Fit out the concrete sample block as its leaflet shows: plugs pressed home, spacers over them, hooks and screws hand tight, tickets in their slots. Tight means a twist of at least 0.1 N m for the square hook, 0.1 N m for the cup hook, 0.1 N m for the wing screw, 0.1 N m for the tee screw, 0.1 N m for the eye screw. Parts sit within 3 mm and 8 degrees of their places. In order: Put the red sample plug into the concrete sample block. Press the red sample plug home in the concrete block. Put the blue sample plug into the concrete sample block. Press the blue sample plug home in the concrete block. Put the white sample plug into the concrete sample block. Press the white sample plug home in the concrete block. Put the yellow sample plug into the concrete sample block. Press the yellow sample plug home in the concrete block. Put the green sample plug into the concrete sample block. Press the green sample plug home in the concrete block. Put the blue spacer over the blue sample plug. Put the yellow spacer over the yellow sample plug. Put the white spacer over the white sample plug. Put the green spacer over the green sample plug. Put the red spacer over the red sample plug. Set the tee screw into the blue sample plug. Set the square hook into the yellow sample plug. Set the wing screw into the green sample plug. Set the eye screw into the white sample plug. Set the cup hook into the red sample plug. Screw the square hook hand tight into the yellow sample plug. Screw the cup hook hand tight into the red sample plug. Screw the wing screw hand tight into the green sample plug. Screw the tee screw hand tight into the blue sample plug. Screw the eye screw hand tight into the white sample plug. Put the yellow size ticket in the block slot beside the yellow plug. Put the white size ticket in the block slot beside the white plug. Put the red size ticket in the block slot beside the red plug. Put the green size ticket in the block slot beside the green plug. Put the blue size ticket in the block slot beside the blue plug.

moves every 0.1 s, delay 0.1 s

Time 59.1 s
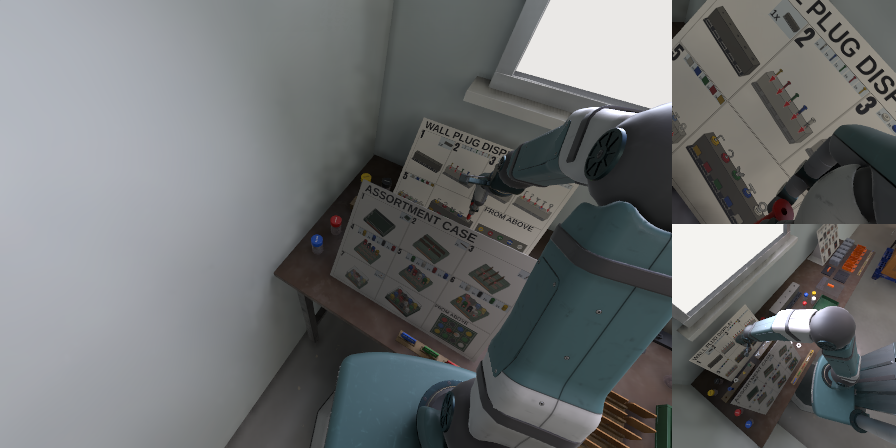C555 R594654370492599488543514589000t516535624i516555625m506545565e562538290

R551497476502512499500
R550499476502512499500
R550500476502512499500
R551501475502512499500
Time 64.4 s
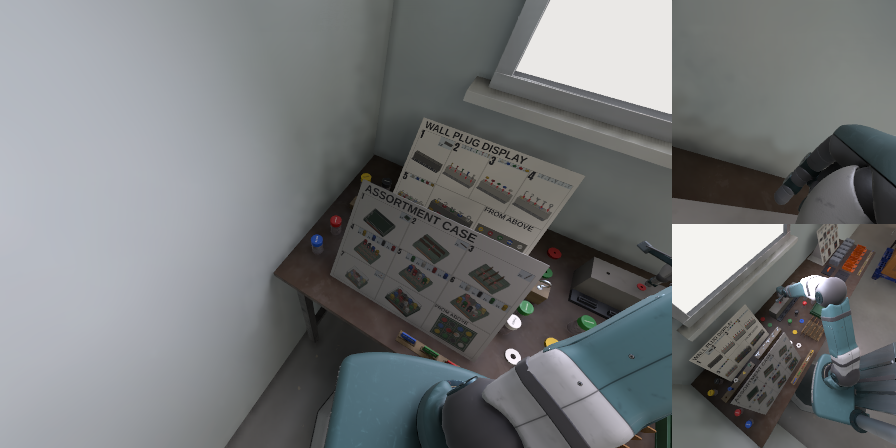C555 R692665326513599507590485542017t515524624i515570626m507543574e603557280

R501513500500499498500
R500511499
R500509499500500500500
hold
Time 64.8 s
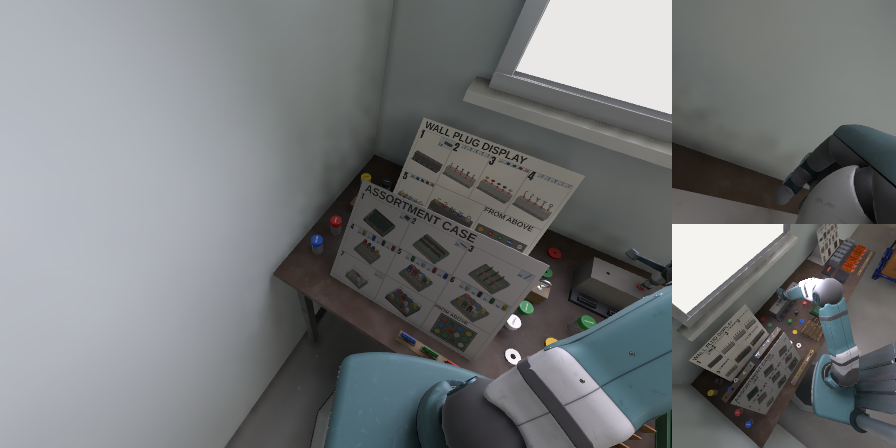C555 R692669326516598508589482543016t515525624i515570626m507543574e605559280

R500507500
hold
Rt500498501
R501505500
R501495499
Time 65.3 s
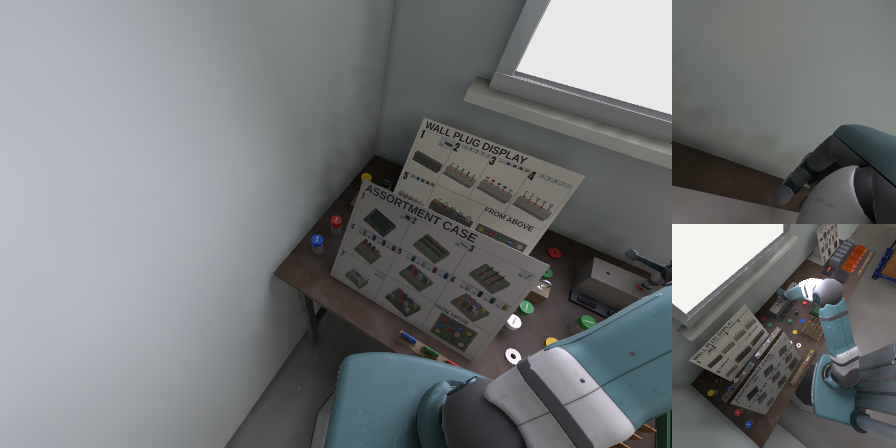C555 R692669327515599507589483543016t515526624i515570626m507543574e605559281

R499483500499499500500
R488474506495493500500
R474474512489486501500
R463481518485480501500t500501500
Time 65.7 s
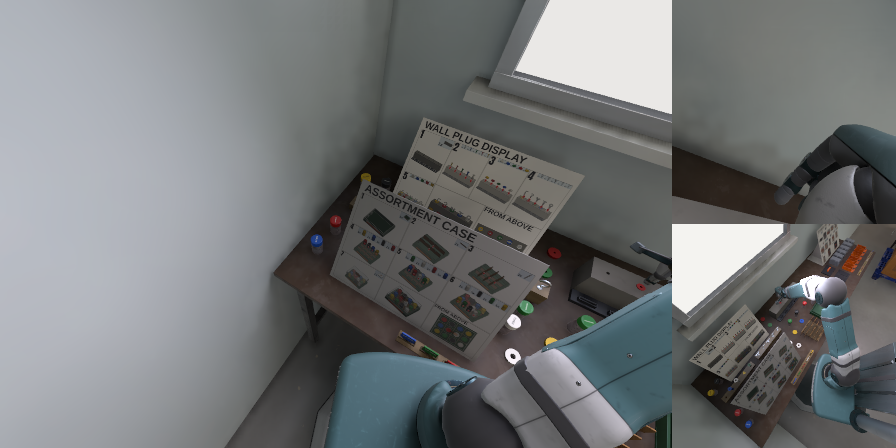C555 R687660329514599501584487553018t515524625i515570626m507543574e599553280

R458487521483476501500
R456490524483474501500
R457491525483474502500
R457491524484474502500
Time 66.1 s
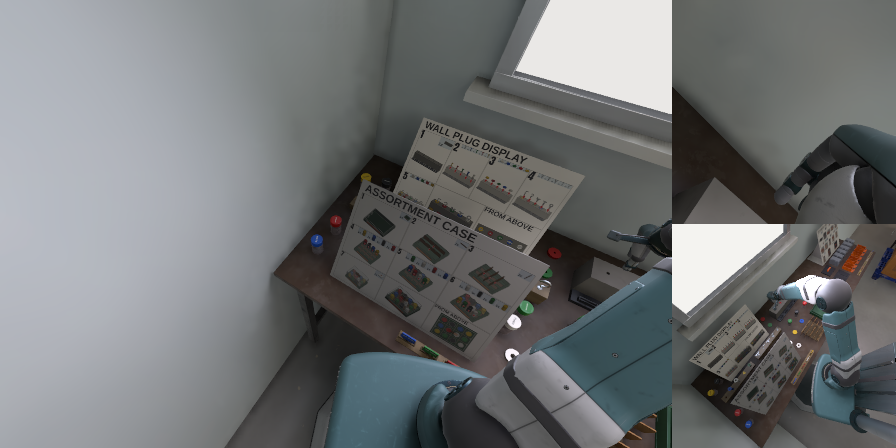C555 R669655337517597481558506581017t515525625i515570626m507543574e590547282

R456492523484473501500
R456492522485472501500
R456493520486472501500
R455492519486472501500
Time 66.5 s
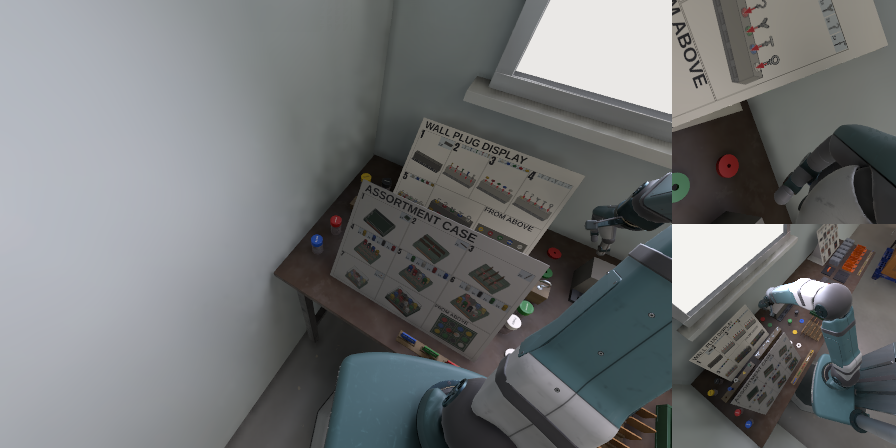C555 R651652345527591469521526594017t515525625i515570626m507543574e582543285

R454492517487472501500
R455492518488471501500
R456493519488471501500
R457494519488471501500
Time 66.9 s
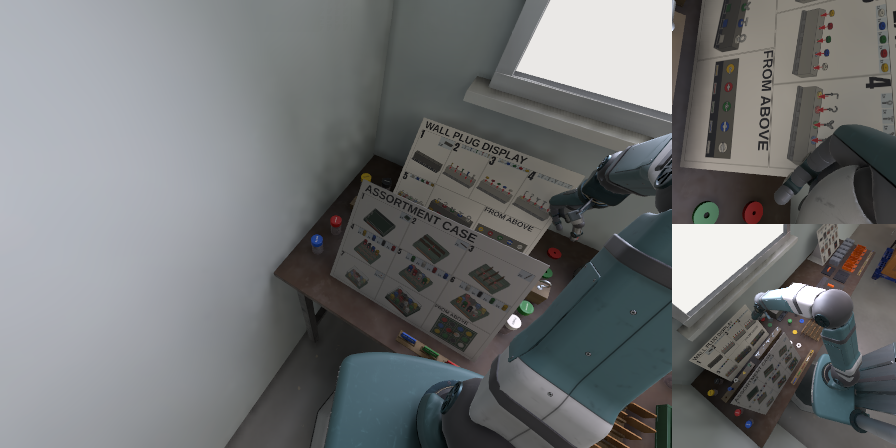C555 R633648353541585467481543588017t515525625i515570626m507543574e574541288

R457495516489471501500
R457495515489471501500
R457496515490471501500
R456499516490471501500
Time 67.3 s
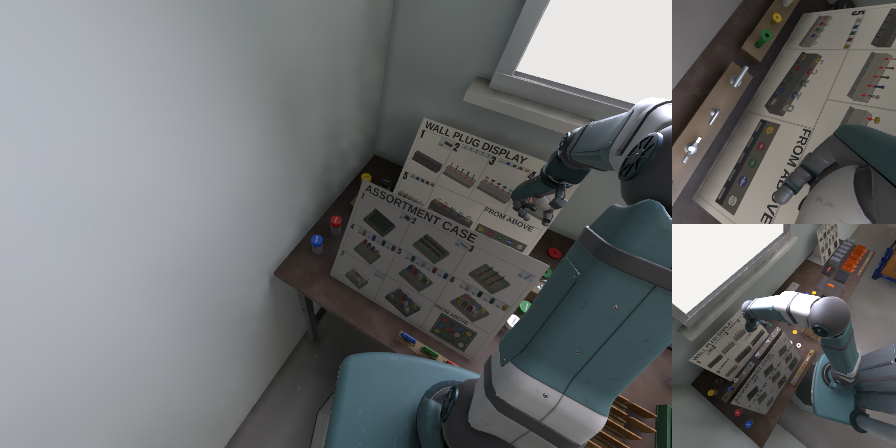C555 R615646359553581475446555563017t515525625i515570626m507543574e568541291

R456500515490471502500
R458502515490471502500
R460504516491470502500
R462507517491470502500
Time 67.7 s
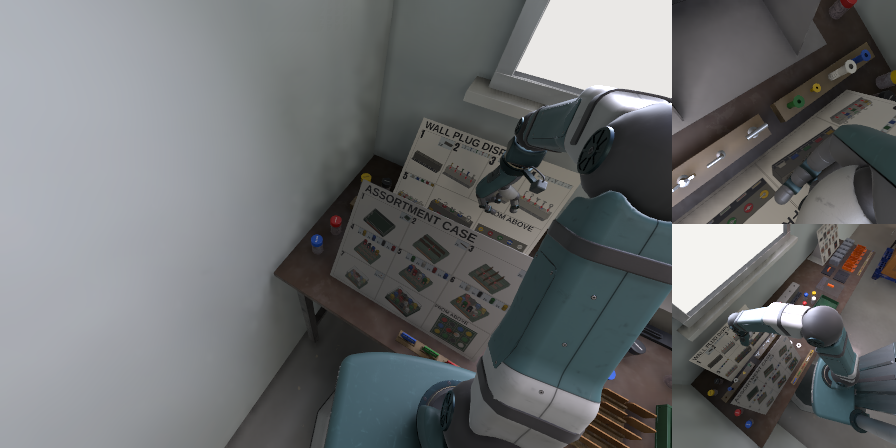C555 R597647367560579489424560525017t515525625i515570626m507543574e562543297

R462508517491471502500
R462507516491471503500
R461506515491470503500
R461508515492470503500
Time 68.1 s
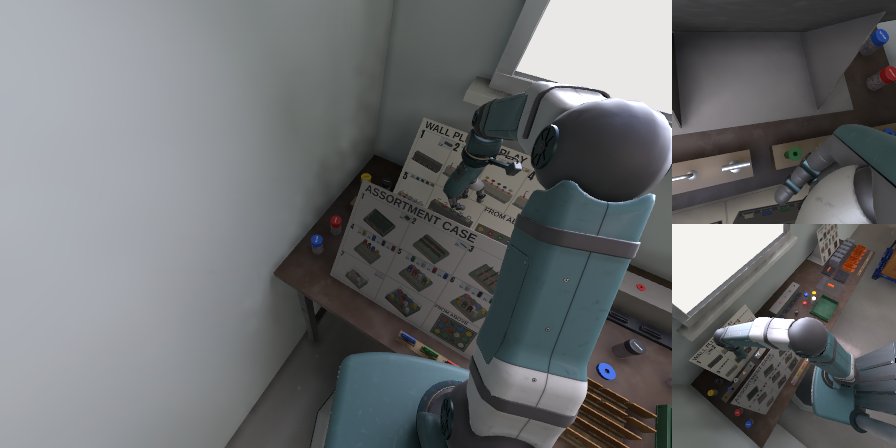C555 R580650375558581505421558481017t515525625i515570626m507543574e556547305

R461509515492471504500
R463508516491471504500
R464507517491471505500
R464508518491472505500
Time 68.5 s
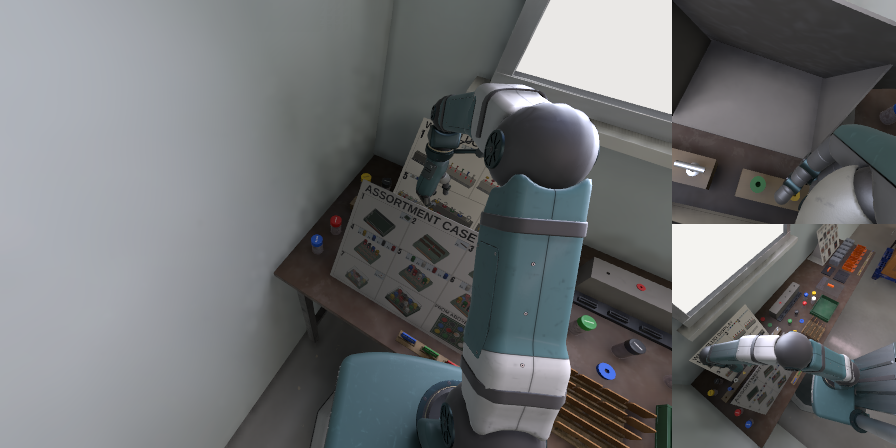C555 R563653382547586518435548441017t515525625i515570626m507543574e549555314

R462509518491471506500
R461510518490471506500
R460510517490472507500
R459510518490472507500
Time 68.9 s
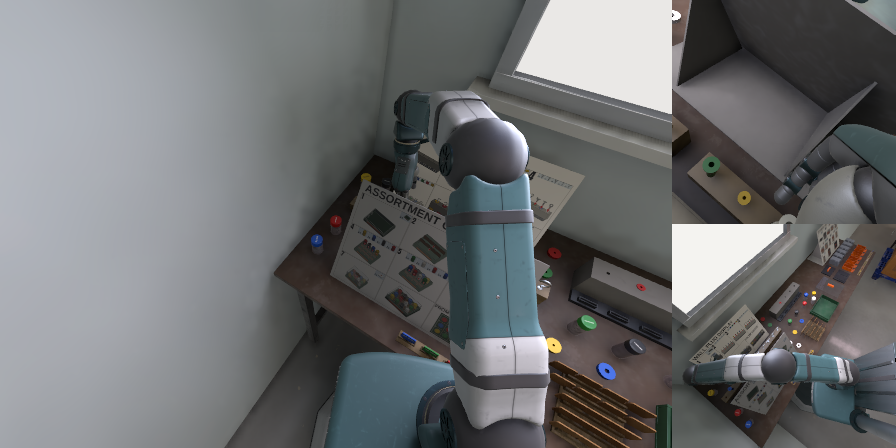C555 R545658390530593521464531412017t515525625i515570626m507543574e541567324

R458510519490473508500
R463514517491476507500
R470518514492481506500
R484520509495489504500
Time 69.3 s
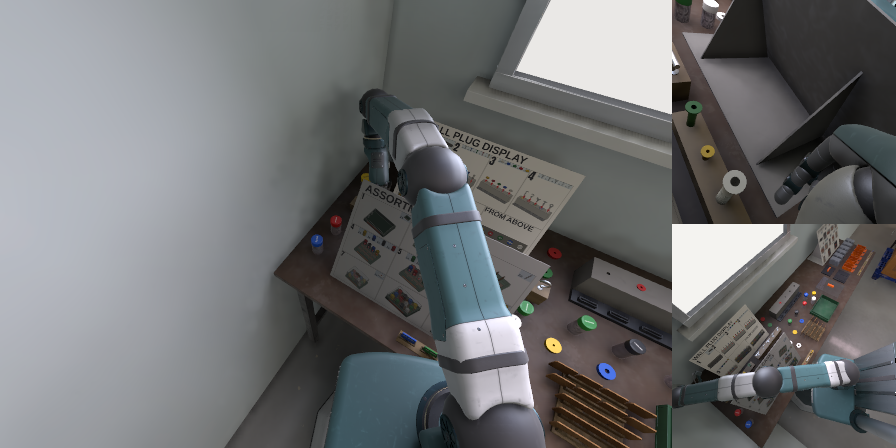C555 R528663398513598515496515401017t515525625i515570626m507543574e533588332

R495519504
R501511501
hold
hold
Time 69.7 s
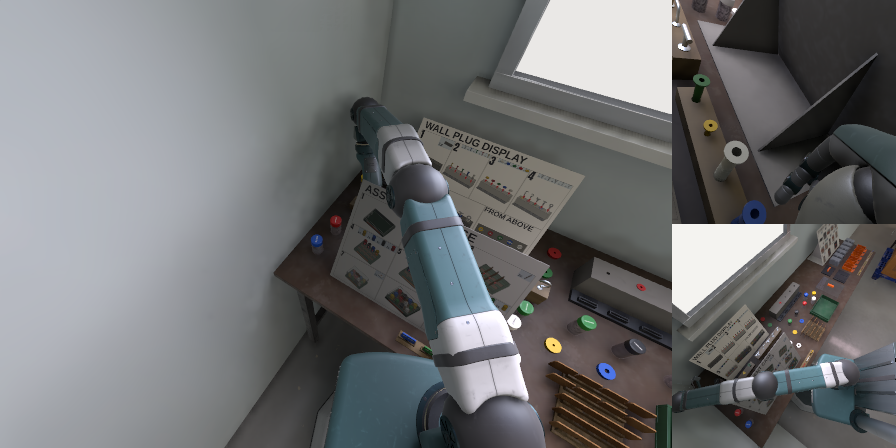C555 R526669399511598514499514401017t515525625i515570626m507543574e532594334

hold
R504507498
R507514496
R507517497
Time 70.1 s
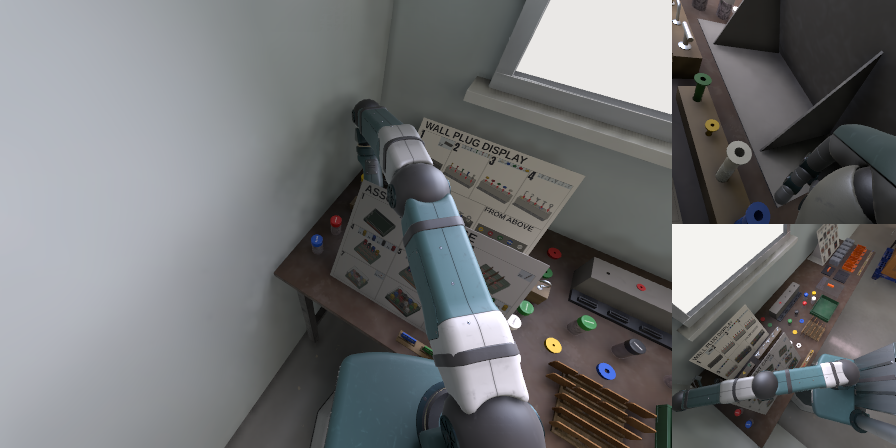C555 R528672398511598514498514401017t515525625i515570626m507543574e532594334

R505517498
R502515498500500500500
R501512499
R500506500
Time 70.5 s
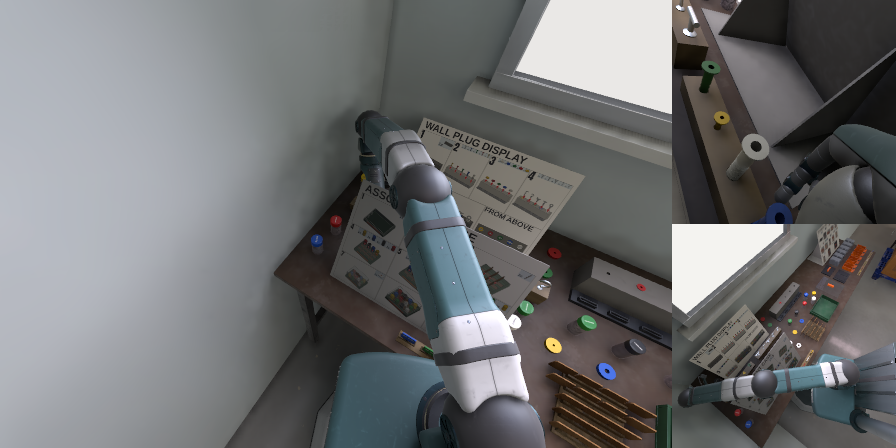C555 R529678397510599514498514401017t515525625i515570626m507543574e533596334

hold
R500500500
hold
Rt500506500i500494500
R499499500
R498498500t500506500i500494500
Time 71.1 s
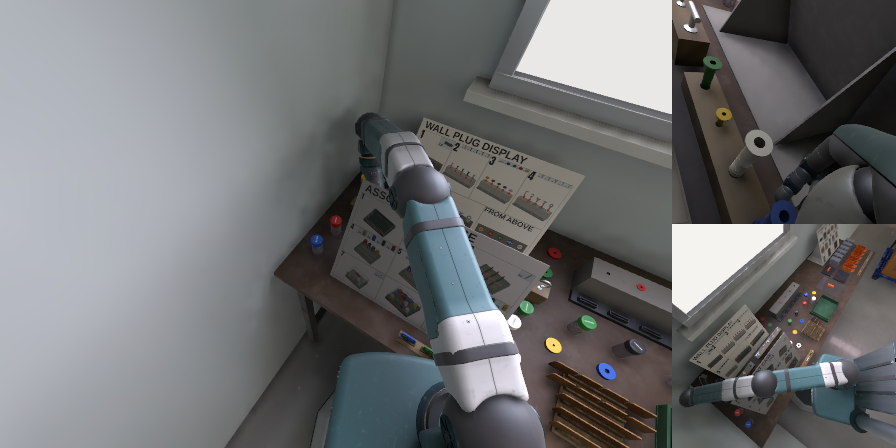C555 R529679397510598514498514401013t515527625i515567626m507543574e533596334

R498498500t500505500i500494500
Rt500505500i501494500
Rt500505500i501493500
Ri500496500
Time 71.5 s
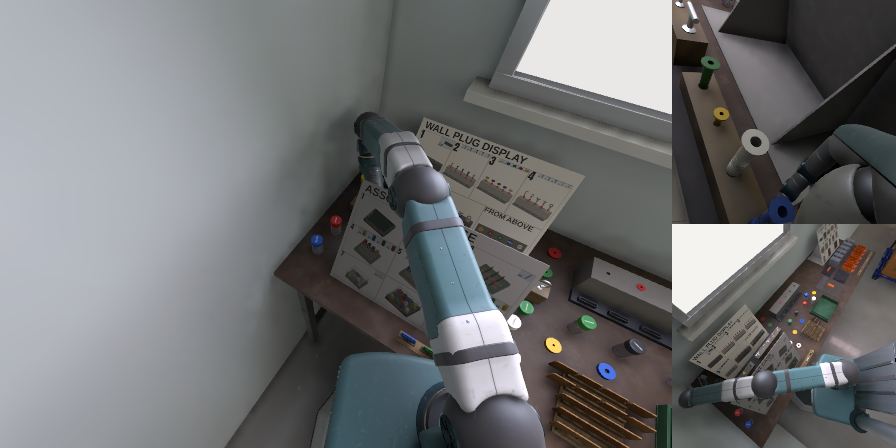C555 R529678397511598514498514401003t515533625i516560626m507543574e533596334

Rt501504498i501494498m500500499
Rt501507497i502492496m500500497
R500500500
R500498500i501493498m500500497
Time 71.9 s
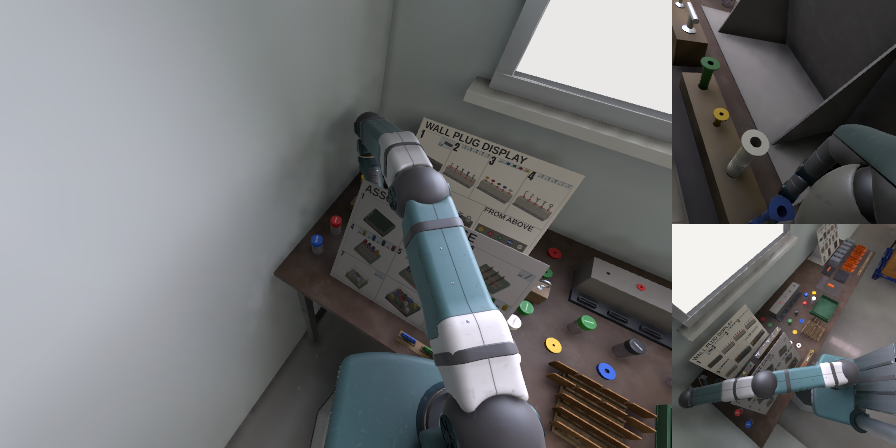C555 R529678397511598514498514401002t515535624i516559625m507544572e533596334

R499496501m500500497
R499492501m500500497
R500489500
R500484500m500500497
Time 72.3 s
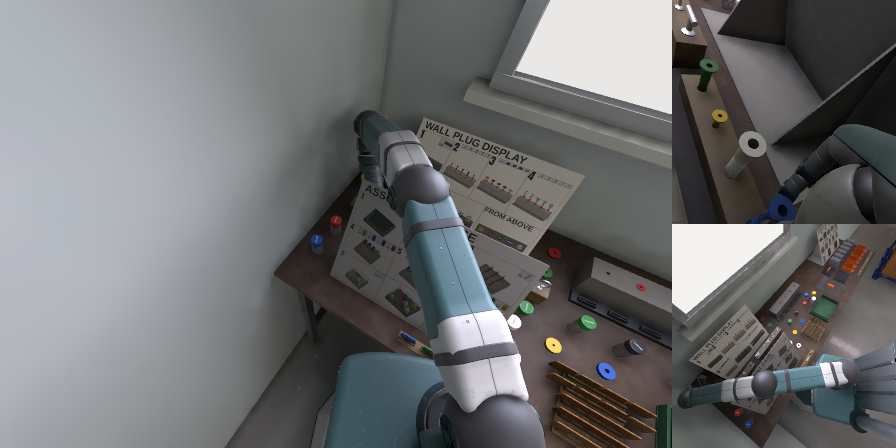C555 R528676397511598514498514401001t515535624i516559626m507544569e533594334

R500480500
R501482500
R501486500m500501498
R501492501
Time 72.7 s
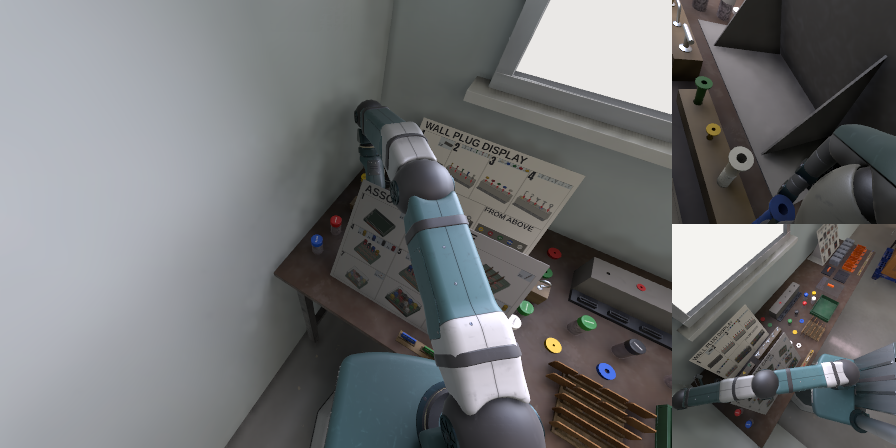C555 R529668397511598514498514401001t515535624i516558626m507544566e533590333

R500497501
hold
hold
R500488499
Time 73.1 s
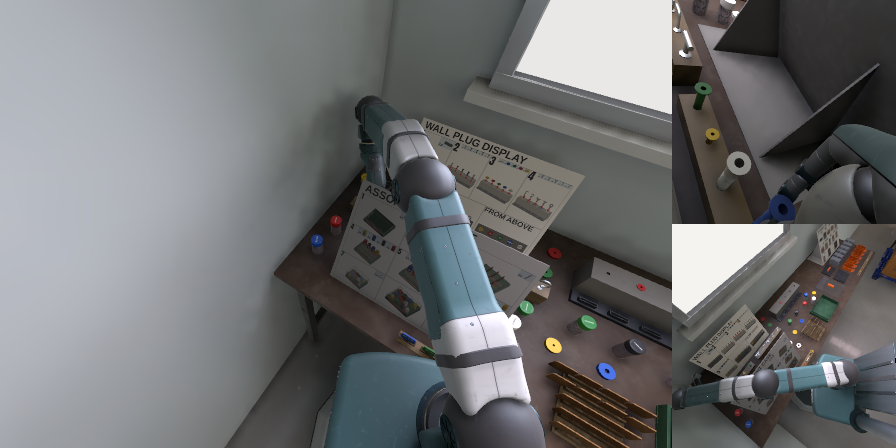C555 R529667397511598514498514401002t515535624i516558626m507545565e533590333

R501475497500501500500
R507465493502504498500
R514462489504509497500
R524471483506516494500
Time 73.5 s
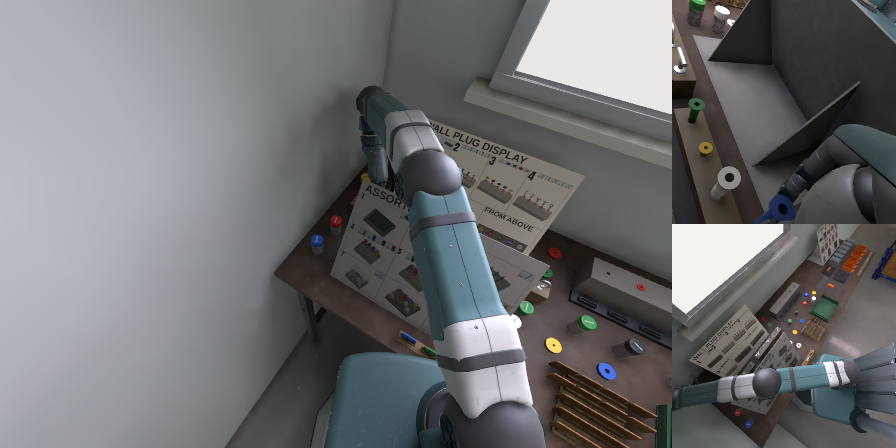C555 R531656395513598516494516402002t515535624i516558626m507545565e535578328

R533484478508523492500
R538494476509527492500
R538498476509528492500
R537501477508528493500
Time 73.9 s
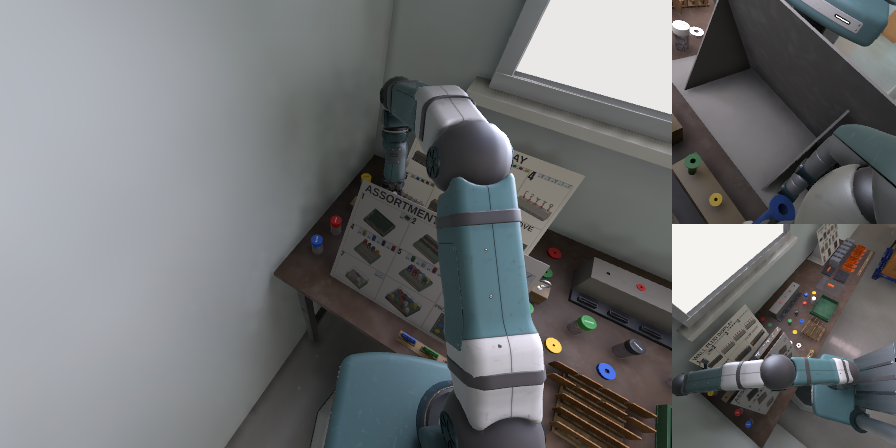C555 R546649386530593520463531412002t515535624i516558626m507545565e543559318

R537502478507528493500
R538501480507529494500
R537500482508529494500
R535501483508529494500
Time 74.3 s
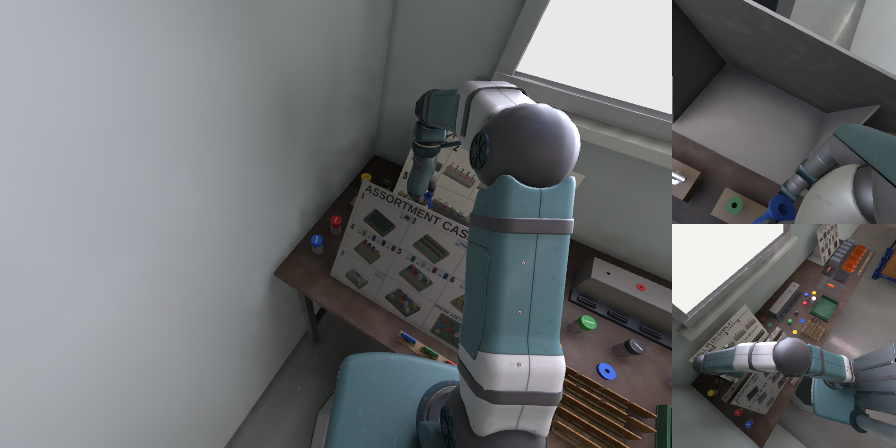C555 R563650377547587514434545440002t515535624i516558626m507545565e550550310

R534503484507529495500
R536503486507529495500
R538502487507529496500
R539501488507529496500
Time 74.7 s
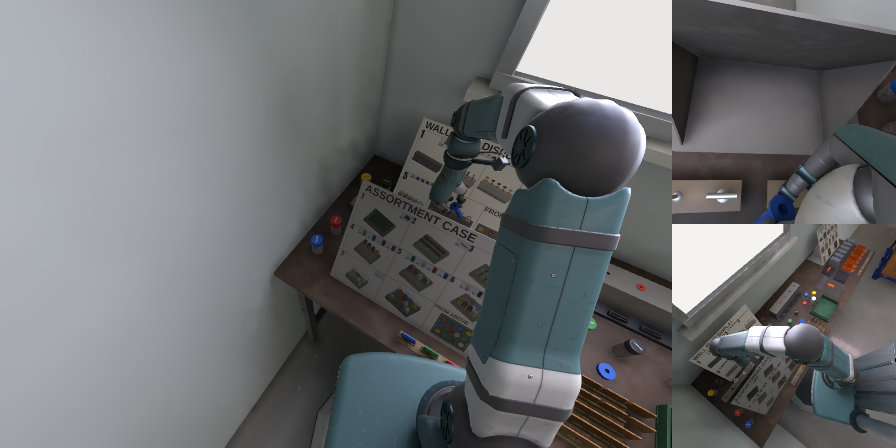C555 R579651369557582500420556479002t515535624i516558626m507545565e557546304

R539500489506529497500
R540501488506529497500t502505499
R542502488507529497500
R542501487507529497500
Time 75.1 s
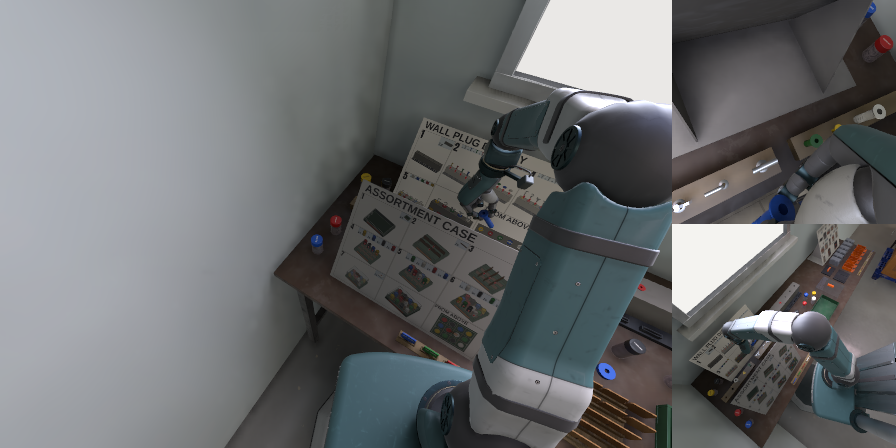C555 R597651363557580482423560520002t516535624i516558626m507545565e565545300

R542500488507529497500
R543499488507529497500
R544499488507529498500
R546500487507529498500
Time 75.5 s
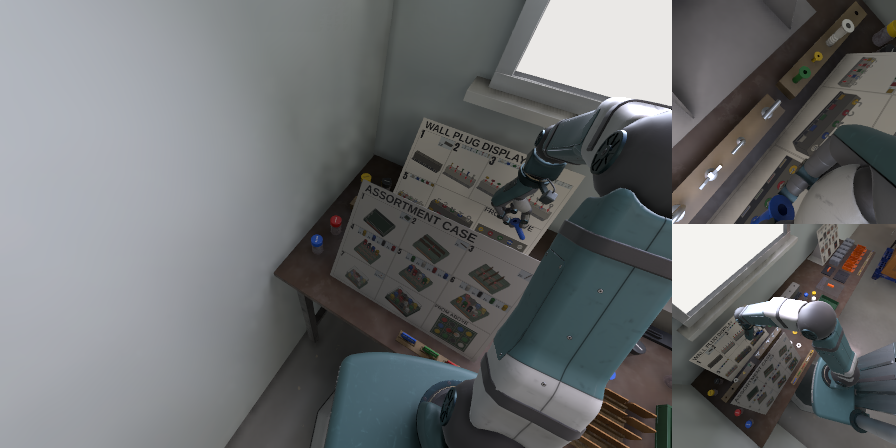C555 R615651357548581466443559558002t516535624i516558626m507545565e572545296

R547500486508529498500
R548498485508529497500
R548497484508529498500
R548497483508528498500
